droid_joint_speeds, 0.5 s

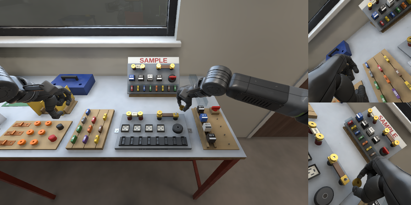R joints 91 46 -87 108 66 -62 41, 515 -128 100, 0 0 -100, 90 44 0, 9, tips 15 31 124, 15 63 125, 7 45 63, -10 42 56, -22 41 51. L joints 89 79 -72 124 71 -75 45, 433 333 163, 0 0 -100, -100 1 0, 19, tips 17 -23 107, 17 -71 108, 6 -43 74, -10 -40 66, -21 -39 60. Torso joints 275. Base. Head 0 40. Camera 104 1 511, 73 0 -68, 0 -100 0

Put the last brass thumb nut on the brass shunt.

[-0.06, -0.09, -0.02, 0.01, -0.16, -0.05, 0.21, 1.00, 0.000, 0.000, 0.000, 0.000, 0.000, 0.000, 0.000, 0.000, 0.000, 0.000, 0.000, 0.000, 0.000, 0.000, 0.000, 0.00, 0.00, 0.00, 0.00, 0.00, 0.00, 0.00, 0.80, 0.000, 0.000, 0.000, 0.000, 0.000, 0.000, 0.000, 0.000, 0.000, 0.000, 0.000, 0.000, 0.000, 0.000, 0.000, 0.000, 0.000, 0.000, 0.000, 0.00, 0.00]
